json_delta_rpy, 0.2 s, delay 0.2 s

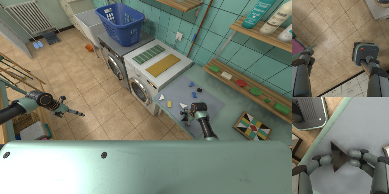R 362 -329 8, 0 0 -100, 99 -10 0, 38, tips 0 -28 129, 12 27 131, -12 27 130. L 346 512 157, 0 0 -100, 0 -100 0, 126, tips 0 75 145, 12 -74 147, -12 -74 147. Base. Camera 119 1 801, 50 0 -87, 0 -100 0

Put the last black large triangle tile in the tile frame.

{"right": {"position": {"x": -0.2, "y": -0.1, "z": -0.8}, "grip": 0.22, "thumb": {"thumb_x": 0.0, "thumb_y": 2.6, "thumb_z": 0.0}, "index": {"index_x": 0.0, "index_y": -2.6, "index_z": -0.1}, "middle": {"middle_x": 0.0, "middle_y": -2.6, "middle_z": 0.0}}}
